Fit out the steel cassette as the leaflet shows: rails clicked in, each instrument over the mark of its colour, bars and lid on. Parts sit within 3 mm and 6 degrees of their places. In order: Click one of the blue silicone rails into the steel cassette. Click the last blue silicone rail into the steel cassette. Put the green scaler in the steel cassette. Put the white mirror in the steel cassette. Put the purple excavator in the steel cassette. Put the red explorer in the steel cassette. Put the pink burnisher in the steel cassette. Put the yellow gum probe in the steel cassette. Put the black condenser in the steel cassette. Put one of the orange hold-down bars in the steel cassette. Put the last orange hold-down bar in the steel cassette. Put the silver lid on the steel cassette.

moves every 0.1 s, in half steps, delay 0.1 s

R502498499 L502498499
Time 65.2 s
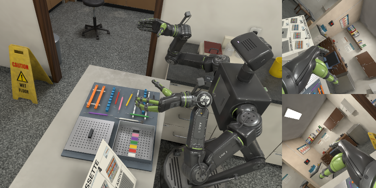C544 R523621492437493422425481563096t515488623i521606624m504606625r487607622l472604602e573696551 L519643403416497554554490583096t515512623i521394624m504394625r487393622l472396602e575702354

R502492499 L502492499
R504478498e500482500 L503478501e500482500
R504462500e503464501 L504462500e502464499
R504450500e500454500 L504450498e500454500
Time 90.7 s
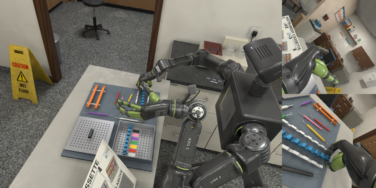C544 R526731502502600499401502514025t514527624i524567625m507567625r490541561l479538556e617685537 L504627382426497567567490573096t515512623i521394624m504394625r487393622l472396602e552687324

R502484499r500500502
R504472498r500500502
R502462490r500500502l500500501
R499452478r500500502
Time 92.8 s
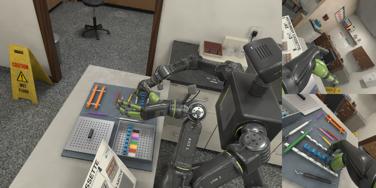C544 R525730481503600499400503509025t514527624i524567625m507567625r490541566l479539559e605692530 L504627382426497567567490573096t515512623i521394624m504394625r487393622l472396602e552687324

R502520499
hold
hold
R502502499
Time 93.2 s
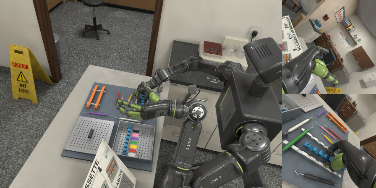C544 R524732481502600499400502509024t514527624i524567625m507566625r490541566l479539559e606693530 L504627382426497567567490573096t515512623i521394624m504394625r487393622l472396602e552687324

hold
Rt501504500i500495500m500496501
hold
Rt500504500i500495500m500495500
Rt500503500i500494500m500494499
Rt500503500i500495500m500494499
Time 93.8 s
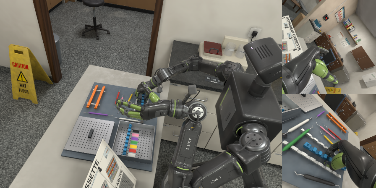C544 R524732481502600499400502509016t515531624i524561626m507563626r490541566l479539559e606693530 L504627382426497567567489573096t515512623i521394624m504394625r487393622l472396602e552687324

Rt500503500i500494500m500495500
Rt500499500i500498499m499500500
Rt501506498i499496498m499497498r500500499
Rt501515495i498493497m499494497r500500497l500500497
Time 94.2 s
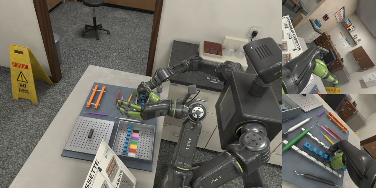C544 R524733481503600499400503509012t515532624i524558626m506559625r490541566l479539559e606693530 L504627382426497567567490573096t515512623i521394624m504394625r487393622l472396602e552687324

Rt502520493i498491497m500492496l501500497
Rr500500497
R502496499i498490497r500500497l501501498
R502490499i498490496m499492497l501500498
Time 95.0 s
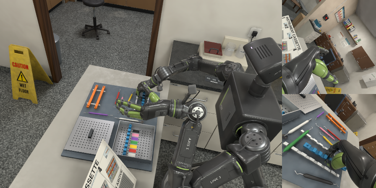C544 R525727480503600499400503509007t515534624i524557625m506557625r490540559l479540554e604690530 L504627382426497567567490573096t515512623i521394624m504394625r487393622l472396602e552687324

R499440444i498491497r500501498l500501498
R499456418500502500500
R497476403e427508447
R498490394r499501499l500501499e426510436
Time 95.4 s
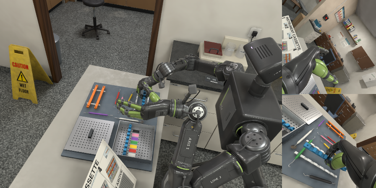C544 R524716467502600499401502510007t515534624i523557625m506557625r491541557l479541552e591691522 L504627382426497567567490573096t515512623i521394624m504394625r487393622l472396602e552687324

R500496393500502500500e430512428
R500496393
R500498393500502500500
R498498396
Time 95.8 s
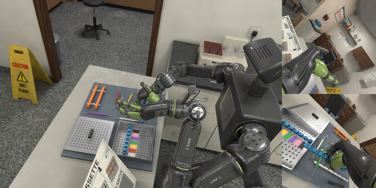C544 R524715447503600499401503511007t515535623i523557625m506557625r490542556l478542551e580693510 L504627382426497567567489573096t515512623i521394624m504394625r487393622l472396602e552687324

R497498399500502500500
R499498402
R500500410e463480431
R501502423e464460448
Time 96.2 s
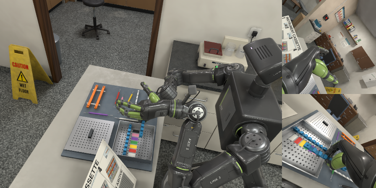C544 R523716422503600499401503512007t515535623i523557625m506557625r490542556l478542551e567692487 L504627381426497567567489573096t515512623i521394624m504394625r487393622l472396602e552687324

R500504435499502503500e468454457
R501508447e476462465
R501510458e485476470
R502512469t501517494r500501499e493494473
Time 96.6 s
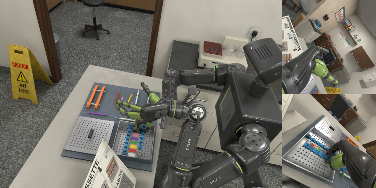C544 R523718408502600499401502513007t515535623i523557625m506557625r490542556l478542551e562685478 L504627381426497567567489573096t515512623i521394624m504394625r487393622l472396602e552687324

R500510480
R502506488
hold
hold
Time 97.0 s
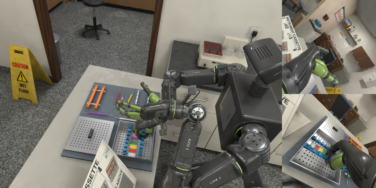C544 R522720403502600499401502513007t514535623i523557625m506557625r490543556l478542551e561685476 L504627381426497567567489573096t515512623i521394624m504394625r487393622l472396602e552687324

hold
R503498501
hold
R503498503
R504498505
hold
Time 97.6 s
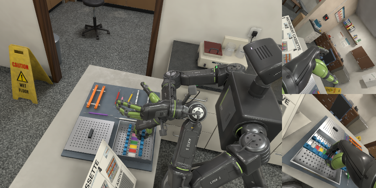C544 R523720404502600499401502513007t514535623i523557625m506557625r490543556l478542551e562685476 L504627381426497567567489573096t515512623i521394624m504394625r487393622l472396602e552687324

hold
hold
R498502501496500491500
R494504501490500482500
R492504501488500481500
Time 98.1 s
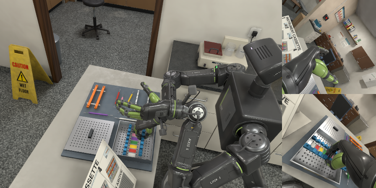C544 R522721403507600497401507513007t514535623i523557625m506557625r490543556l478542551e562686476 L504627381426497567567489573096t515512623i521394624m504394625r487393622l472396602e552687324

R494506502488502483500
R497508503493502490500
R501510502
R504508505
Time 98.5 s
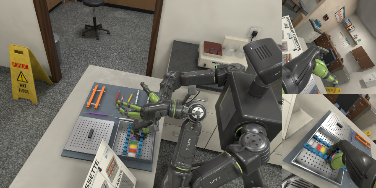C544 R521722403517598490402518513007t514535623i523557625m506557625r490543556l478542551e563688477 L504627381426497567567489573096t515512623i521394624m504394625r487393622l472396602e552687324

R503504507
R502504506504500500500
R504510500508500499500
R506516498506500499500
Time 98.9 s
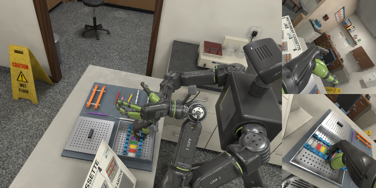C544 R521724404517598492403518513007t514535623i523557625m506557625r490543556l478542551e563688476 L504627381426497567567489573096t515512623i521394624m504394625r487393622l472396602e552687324

R504522498504500500500
R503520501
R503516501
R503510501
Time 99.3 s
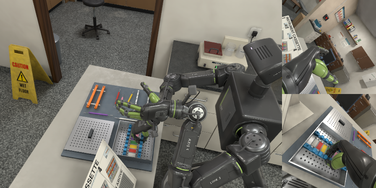C544 R522729404517598495403518514007t514535623i523557625m506557625r490543556l478542551e563690475 L504627381426497567567489573096t515512623i521394624m504394625r487393622l472396602e552687324

R503506501
R501502502
R499500503
R497500503
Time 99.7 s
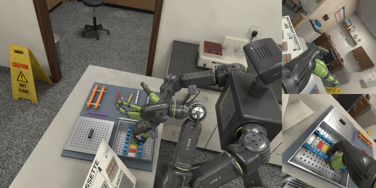C544 R522731404517598495403518514007t514535623i523557625m506557625r490543556l478542551e563691475 L504627381426497567567489573096t515512623i521394624m504394625r487393622l472396602e552687324

R496502502
R499504503
R503504501
R503506503t500512497i499493498m500496498r500500501l500500501
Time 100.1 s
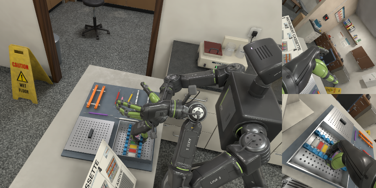C544 R521731404518598495403518514007t514534624i523556625m506556625r490543556l478542551e564691475 L504627381426497567567489573096t515512623i521394624m504394625r487393622l472396602e552687324

R503508503t500509498i500495499m500497499r500499502
Rr500499502l501499502
Rt500507499i500497499m500499500r500499502l501499502
Rt500507498r500499503l501499503
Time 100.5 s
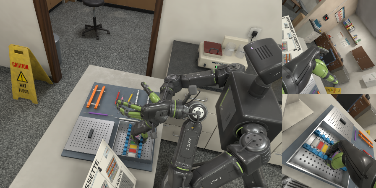C544 R521732404517598495403517514008t514533624i524556626m506557625r490542558l478541553e564691475 L504627381426497567567489573096t515512623i521394624m504394625r487393622l472396602e552687324

hold
Rt500506498i499498499
R504502500t500502500i500499500m500499500r500500499l500500499
R504498500t500499500i500501500m500501500
Rt500497500i500503500m500503500
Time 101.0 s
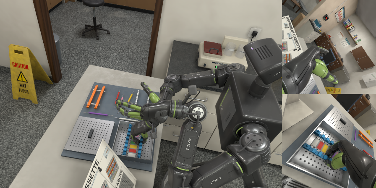C544 R521732404517598495403518514009t514533624i524556626m506557625r490541560l479540554e564691475 L504627381426497567567489573096t515512623i521394624m504394625r487393622l472396602e552687324

Rt500495500i500505500m500505500
Rt501491500i501512500m500509500r500500502l500500502
R503498503t501495500i500513500
Rt501499500i500512500
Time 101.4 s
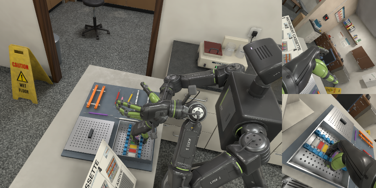C544 R521732403517598495403518514019t514527624i524561625m506563625r490541560l478540554e564691475 L504627381426497567567489573096t515512623i521394624m504394625r487393622l472396602e552687324

R502496504i499509500r500500502l500500502
R501486502e494484502
R501472502r500500502l500500502e492478501
R501460502i501497500r500500502e493482499
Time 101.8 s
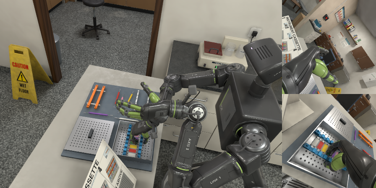C544 R521730404517598495403518514029t515526624i523573625m506567625r490541563l478540557e563689475 L504627381426497567567489573096t515512623i521394624m504394625r487393622l472396602e552687324

R503454503500496500500i501494500r500500502l501500501e493480499
R503448507503490501500r500500502l501500501
R503450516507482501500
R503464532512468503500r500499501l500499501
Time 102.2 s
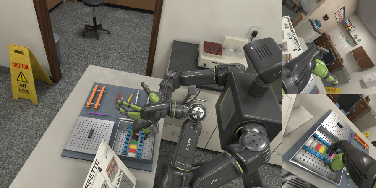C544 R521720405517599498402517509026t515526624i524568625m506567625r490541565l479540558e561683477 L504627381426497567567489573096t515512623i521394624m504394625r487393622l472396602e552687324

R501476543517458504500r500499501
R502486545518454505500
R505490541517454508500
R506496539516454511500
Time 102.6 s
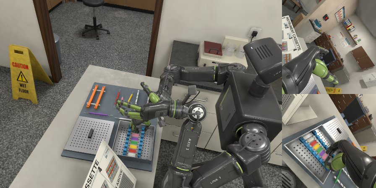C544 R521716414511598515403514480026t515526624i524568625m506567625r490540566l478539559e562679486 L504627382426497567567489573096t515512623i521394624m504394625r487393622l472396602e552687324

R506496539516454511500
R504496540514454511500
R506498539513454514500e521486558
R506500539511454515500
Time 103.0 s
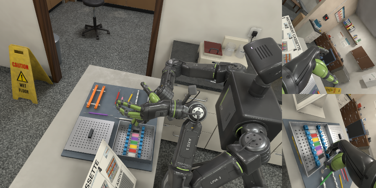C544 R521715423495596527415510449026t515526624i524568625m506567625r490540566l478539559e566677497 L504627381426497567567489573096t515512623i521394624m504394625r487393622l472396602e552687324

R507500541511454515500
R507500541509454516500
R507500541507454517500
R506502543505454517500
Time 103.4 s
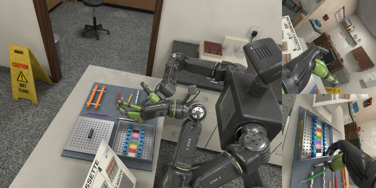C544 R521715430476592529433506426026t515526624i524568625m506567625r490540566l478539559e571676507 L504627381426497567567489573096t515512623i521394624m504394625r487393622l472396602e552687324

R507504545503454518500
R506504550503454518500
R504506550501454517500
R505512548498458516500
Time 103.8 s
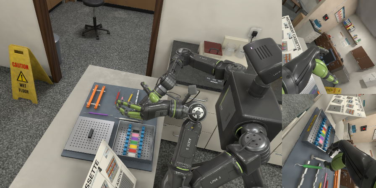C544 R521716441452586518467502406026t515526624i524568625m506567625r490540566l478539559e587675525 L504627382426497567567490573096t515512623i521394624m504394625r487393622l472396602e552687324

R504516544499466513500
R502516534500482509500
R500512520
hold
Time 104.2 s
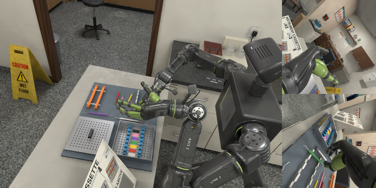C544 R521719449442581507486499401026t515526624i524568625m506567625r490540566l478539559e595674531 L504627382426497567567490573096t515512623i521394624m504394625r487393622l472396602e552687324

R502500499
hold
hold
hold
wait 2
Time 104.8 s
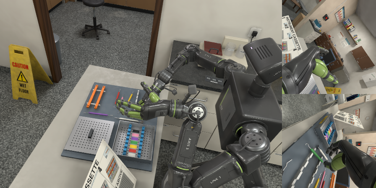C544 R521720449442581507486499401026t515526624i524568625m506567625r490540566l478539559e595674531 L504627382426497567567490573096t515512623i521394624m504394625r487393622l472396602e552687324

R501498497e495492498
hold
hold
hold
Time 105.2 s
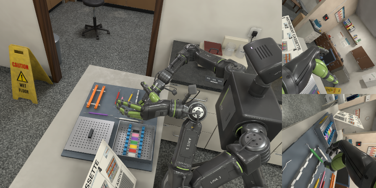C544 R521720449442581507486499401026t515526624i524568625m506567625r490540566l478539559e595673531 L504627382426497567567490573096t515512623i521394624m504394625r487393622l472396602e552687324

Ri500500501
Rt500498501i500503502m500499499
Rt500489502i498514503m499489492
Rt500475501i497526501m499481475
Rt500468498i494530497m500479458
Rt500474497i494523496m501489463
Rt500485497i494512497m501499480
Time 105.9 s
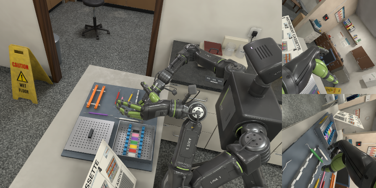C544 R521720449442581507486499401058t515497625i519598626m505544588r490540566l478539559e595673530 L504627382426497567567490573096t515512623i521394624m504394625r487393622l472396602e552687324

Ri497504499m501500492
hold
Rt500504501i500498501
R504498498500498500500t500517502i500489502m500500499
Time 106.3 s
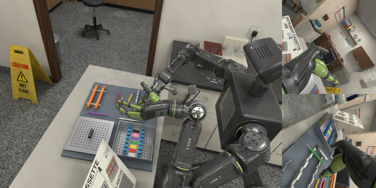C544 R521720449442581507486499401071t515488623i515605624m506543575r490540566l478539559e595673531 L504627382426497567567490573096t515512623i521394624m504394625r487393622l472396602e552687324

R504502498t500516501i500489501
R502504499t500512500i500490500
R500506500502500499500t500509500i500494499
R502506499t500513500i500491500
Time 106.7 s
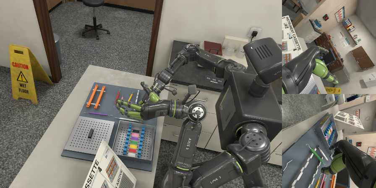C544 R521721449442581507487499401047t515506625i515591626m506543574r490540566l478539559e595674530 L504627382426497567567490573096t515512623i521394624m504394625r487393622l472396602e552687324

R502506499t500513500i500489500
R502504499500498500500t500510500i500490500
R502504499t500509500i500490500
R503510501t500508500i500488500
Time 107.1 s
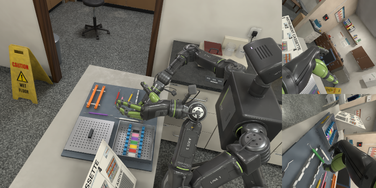C544 R521722449443582507487500401026t515520625i515579626m506543574r490540566l478539559e594674530 L504627382426497567567490573096t515512623i521394624m504394625r487393622l472396602e552687324

R503520501t500508500i500487500
R502528499t500503499i500495499
R502532499t500501500i499497500
R502530499t500502499i500496499
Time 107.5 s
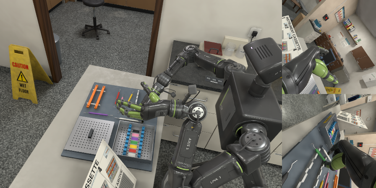C544 R521728449443582507488500401013t515527624i515567625m506543574r490540566l478539559e595677530 L504627382426497567567490573096t515512623i521394624m504394625r487393622l472396602e552687324

R502520499t501507498i501491498m500500498r500500498l501500499
R502512499t500501500i500498500m499500500r499500500l501500500
Rt500502500i500498500m500500499r500500499
Rt499497501i499503501m500500501r500500501l500500501
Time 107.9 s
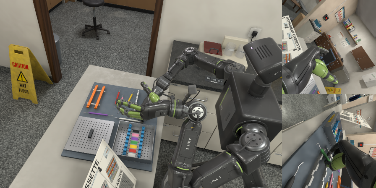C544 R521732449443582507487500401006t515531623i516561624m506543573r490540565l479539559e595679529 L504627382426497567567490573096t515512623i521394624m504394625r487393622l472396602e552687324

Rt500499500
Rt500501500i500499500
Rt500504500i501495500
hold
Rt500503500i500495500
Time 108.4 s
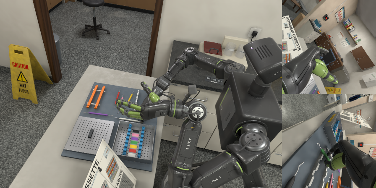C544 R521732449443582507487500401004t515533624i516560625m506543574r490540566l479539560e595679529 L504627382426497567567490573096t515512623i521394624m504394625r487393622l472396602e552687324

Rt500503500i500495500
Rt500503500i500495500
Rt500504500i500499500
Rt500503499i501496498
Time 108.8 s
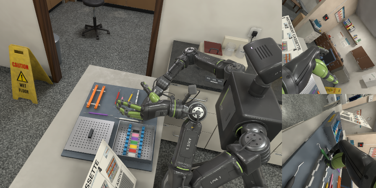C544 R521732449443582507487500401001t515535624i516557626m506543574r490540566l479539560e595679529 L504627382426497567567490573096t515512623i521394624m504394625r487393622l472396602e552687324

R503496501t501506498i502491497m500500498r500501498l500500498
R502488499t501510496i502488495m500500497r500500497l501500497
R502478499i502488496m500500497r500500497
R503462497t501511497m500500497r500500497l501501497
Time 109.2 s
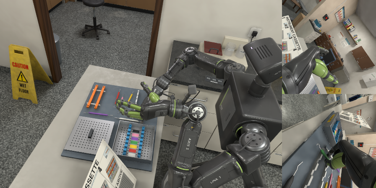C544 R521731449443582507487500401000t515535624i516555625m506543572r490540564l479539557e595678529 L504627382426497567567490573096t515512623i521394624m504394625r487393622l472396602e552687324

R501450493m500500497r500500497
R496448471m500500497r500500497l500500498
R493454440m500500497r500500497l500500498
R489468420
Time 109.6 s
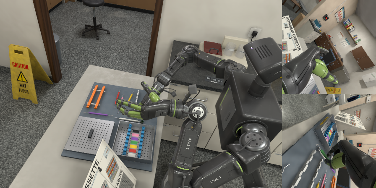C544 R520720443443582507488500401000t515535624i517555625m506544568r490540560l479540554e589675527 L504627382426497567567490573096t515512623i521394624m504394625r487393622l472396602e552687324

R489484409m500500497r500501497l500501498
R489494404e433510431
R489498404m500500497l500501498
R490502413m500501498r499501499
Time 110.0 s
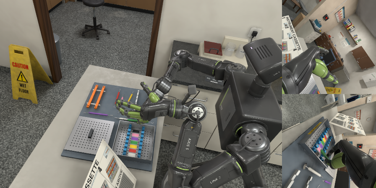C544 R517718422443582507487500401000t515535624i517555625m506544565r490541557l478541552e576677513 L504627382426497567567489573096t515512623i521394624m504394625r487393622l472396602e552687324

R493508423
R493514438
R496520451m500501499r500502499l500501500
R499520468
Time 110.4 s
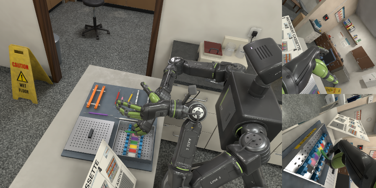C544 R515721408443582507487500401000t515535624i517555625m506545563r490542556l478542551e569681500 L504627381426497567567489573096t515512623i521394624m504394625r487393622l472396602e552687324

R499514478
R502508488
hold
hold
